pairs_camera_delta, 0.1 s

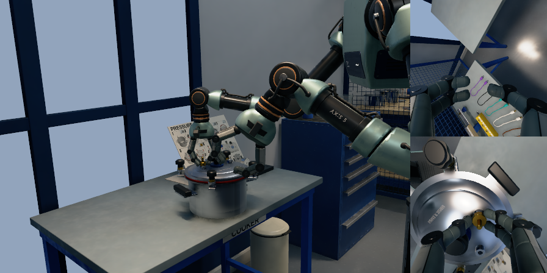R -8 90 1330, 4 98 21, -98 0 20, 18, tips 0 -19 146, 12 17 147, -12 16 147. L 50 70 821, -54 80 28, 82 57 -5, 25, tips 0 22 130, 12 -20 131, -12 -20 130. Base. Camera 556, -4 -98 -20

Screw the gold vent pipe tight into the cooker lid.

R: position x=+0 y=+0 z=-1 rotation rx=+1.1 ry=+25.5 rz=+5.2 grip=-17 thumb thumb_x=+0 thumb_y=+13 thumb_z=-5 index index_x=+0 index_y=-7 index_z=-3 middle middle_x=+0 middle_y=-6 middle_z=-3 | L: position x=+0 y=+0 z=+0 thumb thumb_x=+0 thumb_y=+1 thumb_z=+0 index index_x=+0 index_y=+0 index_z=+0 middle middle_x=+0 middle_y=+0 middle_z=+0 | base forward=+0 left=+0 turn_left=+0.0
